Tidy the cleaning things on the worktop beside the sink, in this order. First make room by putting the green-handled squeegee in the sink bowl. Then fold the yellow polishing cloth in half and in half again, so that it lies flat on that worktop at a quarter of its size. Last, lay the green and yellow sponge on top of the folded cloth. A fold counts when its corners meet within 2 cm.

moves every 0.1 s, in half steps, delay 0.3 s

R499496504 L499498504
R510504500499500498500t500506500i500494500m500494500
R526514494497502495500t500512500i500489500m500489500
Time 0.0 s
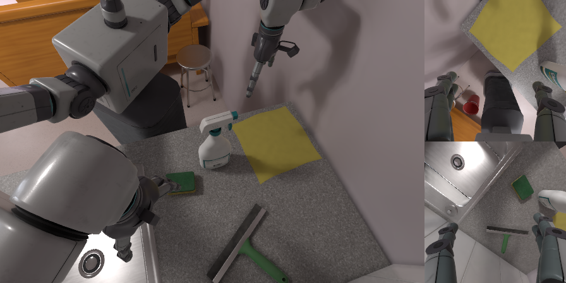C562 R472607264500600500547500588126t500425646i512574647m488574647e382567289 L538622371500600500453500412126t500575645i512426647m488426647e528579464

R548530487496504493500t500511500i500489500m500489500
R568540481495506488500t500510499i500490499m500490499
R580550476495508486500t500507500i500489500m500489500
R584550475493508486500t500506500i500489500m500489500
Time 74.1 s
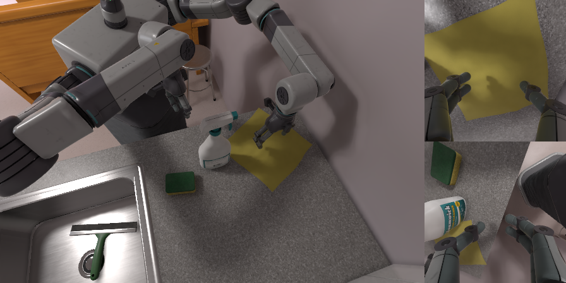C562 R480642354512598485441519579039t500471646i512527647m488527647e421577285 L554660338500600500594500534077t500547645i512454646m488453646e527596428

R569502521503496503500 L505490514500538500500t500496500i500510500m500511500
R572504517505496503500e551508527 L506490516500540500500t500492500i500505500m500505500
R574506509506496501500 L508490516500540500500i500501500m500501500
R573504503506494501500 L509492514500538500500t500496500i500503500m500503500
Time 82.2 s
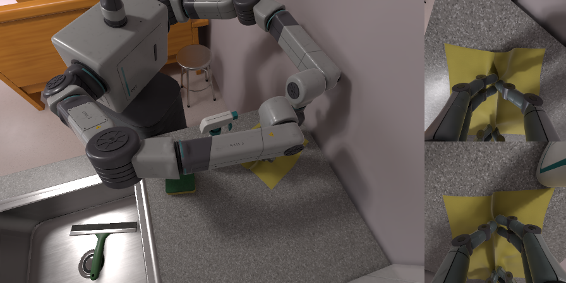C562 R542665322501600498428502569000t500495646i512509646m488509647e452600293 L564666345502600498572497431000t500509645i512496646m488496646e532602435

hold
hold
R498498501
hold
hold
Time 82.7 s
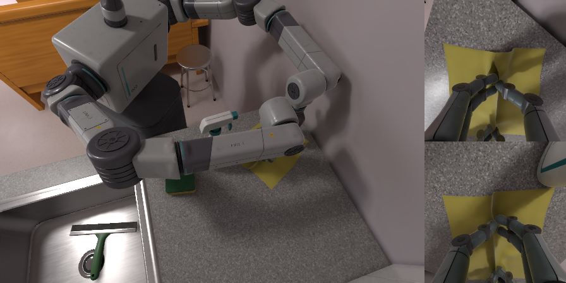C562 R542666322501600498428502569000t500495646i512509646m488509647e452600293 L564666345502600498572497431000t500509645i512496646m488496646e532602435

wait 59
R498488501497502495500 L499486504497502497500
R499476504492502492500 L501474504494502492500
R504456507487504487500 L507456506489502487500
R510442511481504483500 L511442507483504484500
R518428512478506478500 L520428509478506480500
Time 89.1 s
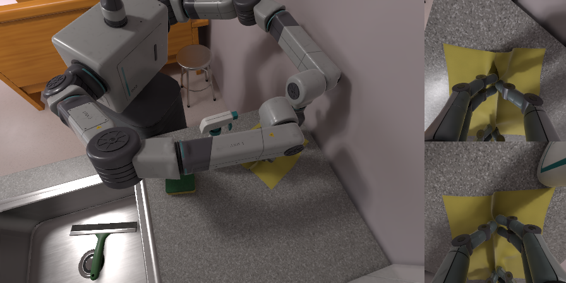C562 R542665321503600497428504570000t500495646i512509646m488509647e451599293 L564665345503600496572495430000t500509645i512496646m488496646e532600437

R523424516477506476500 L526424510476506478500
R524428518478506478500 L531428509478506478500
R525436516480504481500 L529436507480506481500
R522448511483504484500 L523450506485504486500
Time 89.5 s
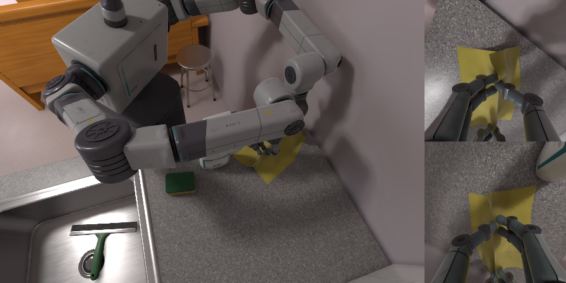C562 R545653323515597483433523570000t500495646i512509646m488509647e450590296 L568653345515597484568478430000t500509645i512496646m488496646e533594447

R513466507490502489500 L515468506490502489500
R505482503495502495500 L506482501
L500490500
hold
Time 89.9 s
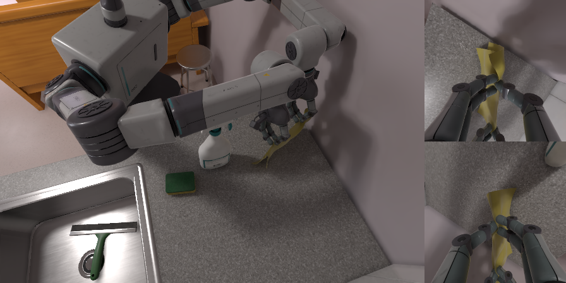C562 R551641326526592471439540568000t500496646i512509646m488509647e450584301 L574641346526592471562461431000t500509645i512496646m488496646e533590454

R496498501
hold
hold
R496496499m500490496
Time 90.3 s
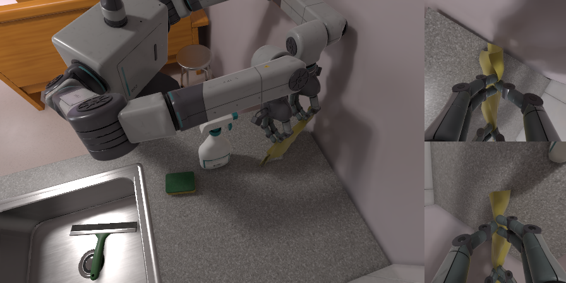C562 R551640326528591469440541568000t500496646i512509646m488509646e451583302 L574640346527591470561460432000t500509645i512496646m488496646e533590455

hold
hold
R496498501
hold
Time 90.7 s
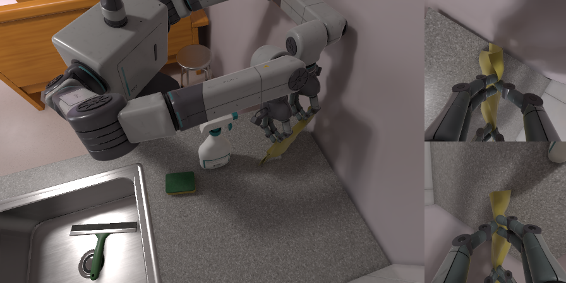C562 R551640326528591469440541568000t500496646i512509646m488509646e451583302 L574640346527591470561460432000t500509645i512496646m488496646e533590455

hold
hold
hold
hold
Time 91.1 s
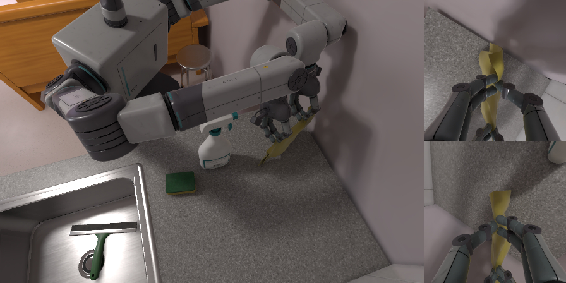C562 R551640326528591469439541568000t500496646i512509646m488509646e450583301 L574640346527591470561460432000t500509645i512496646m488496646e533590455

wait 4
R487494513497498497500 L486496515495500497500
R475492527491498494500 L475494529490498491500
R464496541490498491500 L461496542488500489500
R456506547490500491500 L455504549490500491500
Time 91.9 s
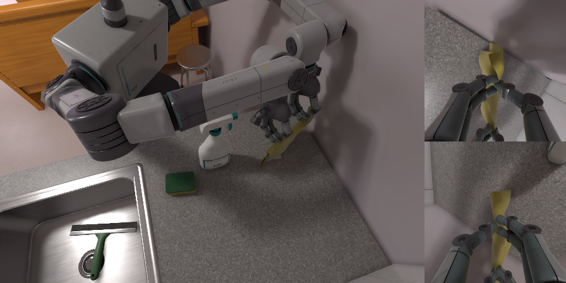C562 R551640326528591469439542568000t500496646i512509646m488509646e450583301 L574640347528591469561459432000t500509645i512496646m488496646e533590456

R453520549 L455522549493500494500
R456532545 L456532545
R459542542500500500500e504500507 L459542544e499506541
R460548540 L461546542
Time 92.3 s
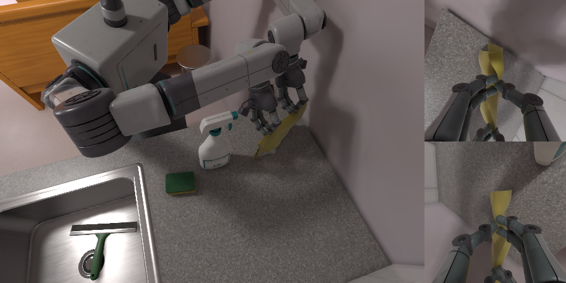C562 R544641334533587463441550564000t500496646i512509646m488509646e448580301 L567641355533587463558450436000t500509645i512496646m488496646e533589468

R460550540 L462550540
R462552538 L462552538
R465556535 L465556535
R468558531 L468558531
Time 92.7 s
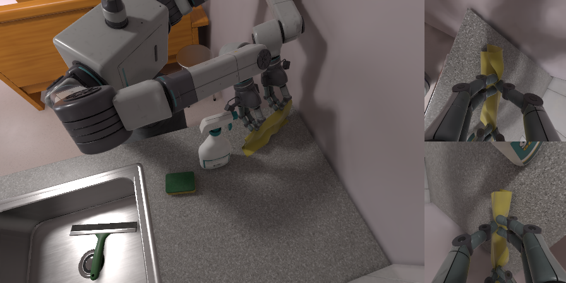C562 R535651344534587463442550564000t500496646i512509646m488509646e448579303 L558651364534586462558449436000t500509645i512496646m488496646e533590480

R476554525 L476554525
R479550518 L481550520e503512505
R487530509 L489530510
R493508503
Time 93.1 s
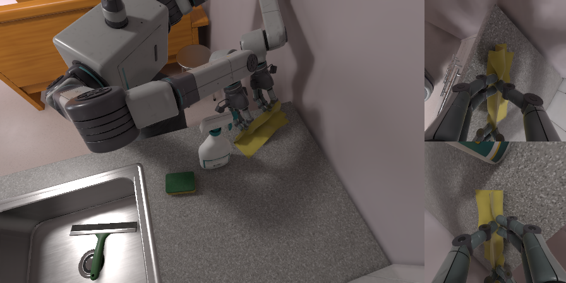C562 R529663350533587463442550564000t500496646i512509646m488509646e452582304 L552663371534586462558449436000t500509645i512496646m488496646e533594485

L496498499i500508497
hold
hold
hold
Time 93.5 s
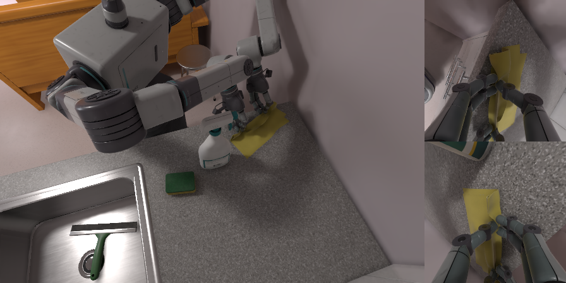C562 R528667352533587463442550564000t500496646i512509647m488508646e453583305 L551668372534586462558450436000t500509645i512496646m488496646e533594485

L498496500
hold
R499492496 L500490498
R504478491 L506476493
R512462482500502498500 L512460484502500500500
R521446470e485488492 L523444473
R528440461e483486492 L529438464
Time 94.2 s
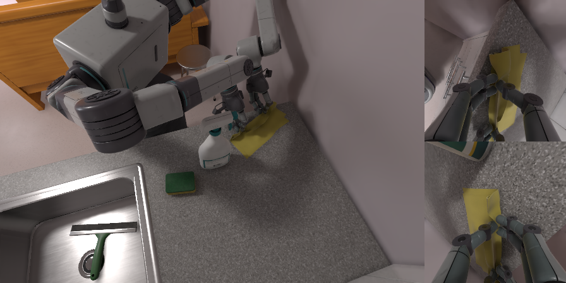C562 R528667351533587463441550564000t500496646i512509647m488508646e453583305 L551667372534586463558450436000t500509645i512496646m488496646e533594485

R533436456 L534436459
R533444458 L534446461
R532452462 L532454462
R523466471 L525466471
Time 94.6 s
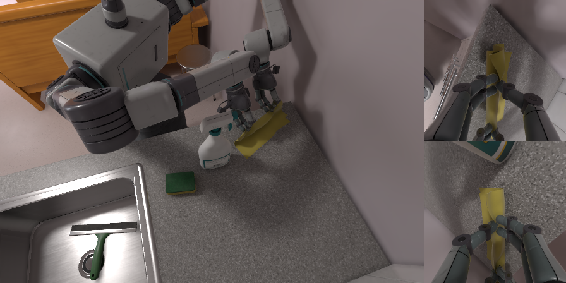C562 R533658346534587463442550565000t500496646i512509647m488508646e450580303 L556657367533587463558450435000t500509645i512496646m488496646e533591481

R515478479 L517476481
R507488489 L509488490
L503494497
hold
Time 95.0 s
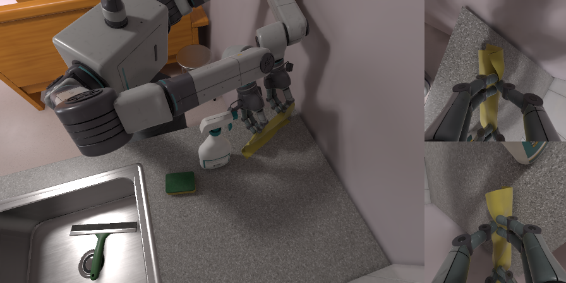C562 R540648338533587463442550565000t500496646i512509647m488508646e448580302 L563648359533587464558451435000t500509645i512496646m488496646e533590474

hold
hold
hold
hold
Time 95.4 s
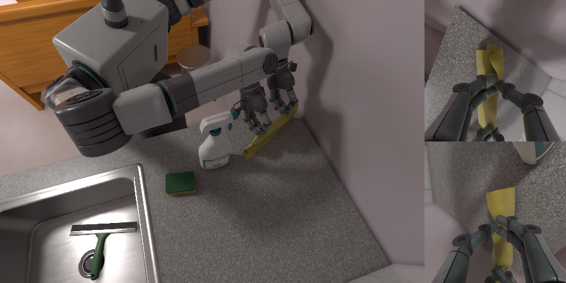C562 R541647337534587463442550565000t500496646i512509647m488508646e448580302 L564647358533587463558451435000t500509645i512496646m488496646e533590473

R496496499
hold
hold
hold
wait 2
